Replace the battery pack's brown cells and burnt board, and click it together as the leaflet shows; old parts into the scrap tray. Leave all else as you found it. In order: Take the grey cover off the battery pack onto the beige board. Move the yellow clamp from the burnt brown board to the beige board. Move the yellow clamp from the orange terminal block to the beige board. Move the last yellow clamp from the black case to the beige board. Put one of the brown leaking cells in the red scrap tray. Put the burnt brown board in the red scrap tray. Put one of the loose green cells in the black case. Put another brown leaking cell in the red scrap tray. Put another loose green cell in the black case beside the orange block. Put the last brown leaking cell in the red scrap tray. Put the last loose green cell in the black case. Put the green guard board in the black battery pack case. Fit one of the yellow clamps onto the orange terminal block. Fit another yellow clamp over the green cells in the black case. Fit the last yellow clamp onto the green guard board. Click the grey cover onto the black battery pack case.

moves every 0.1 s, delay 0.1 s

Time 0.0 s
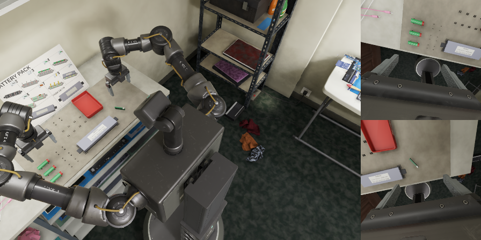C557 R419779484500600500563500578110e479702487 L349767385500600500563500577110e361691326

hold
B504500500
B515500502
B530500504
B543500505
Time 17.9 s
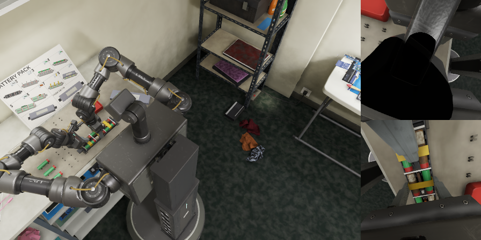C557 R385822439501600500422500563059e418726483 L375818426534584542577500436000e324741344

R500485500e504486499
R501480501e506483499
R505475506
R512474512
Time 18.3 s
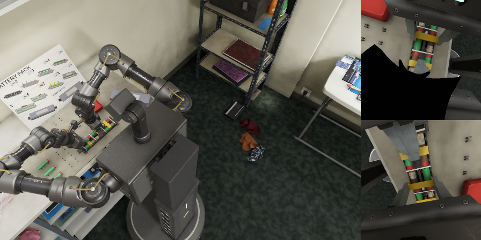C557 R386816439501600500422500563059e421719483 L375818426534584542577501436000e324741345

R523481521
R534491529
R540498534
R542500536e535495537
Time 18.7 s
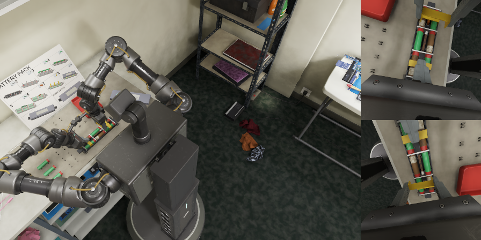C557 R396809447500600500422500563059e431716495 L375818426534584542577501436000e324741344

R542500536e538495535
R542502534e538498533
R537510530e531506529
R528517525
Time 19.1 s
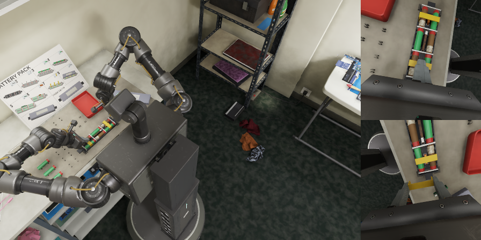C557 R413810461500600500422500563059e446715508 L375818426534584542577501436000e324741345

R517520516
R508518508
R502511503
hold
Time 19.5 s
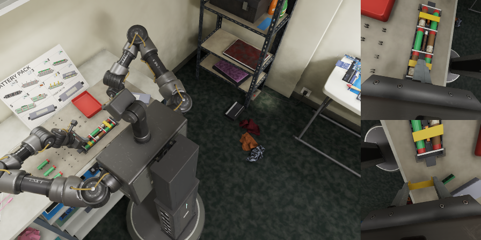C557 R419817466501600500422501563059e448721512 L375818426534584542577501436000e324741345

hold
hold
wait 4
R498507501
R497514501
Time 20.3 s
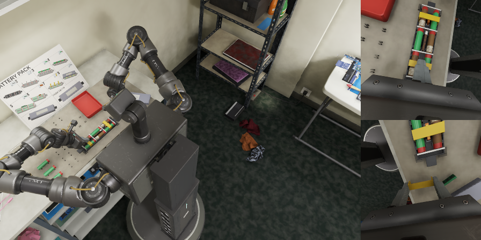C557 R419818466501600500422500563059e448721512 L375818426534584542577501436000e324741345

R498517501501500501500
R499514500
R499508500
hold
